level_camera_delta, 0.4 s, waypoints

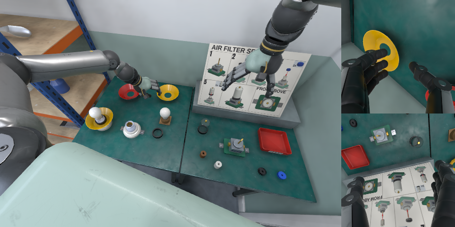R 272 362 359, 0 100 0, -93 0 37, 126, tips 0 -75 145, 23 74 147, 0 74 147, -23 74 147. L -99 596 554, 42 86 28, -86 48 -20, 39, tips 0 30 145, 23 -28 147, 0 -27 147, -23 -26 146. Base. Camera 1475, 0 82 57, 100 0 0

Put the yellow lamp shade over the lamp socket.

R500500500500500500500 L502508502496482482483t500490500i500508500m500508500r500507500 B500500500
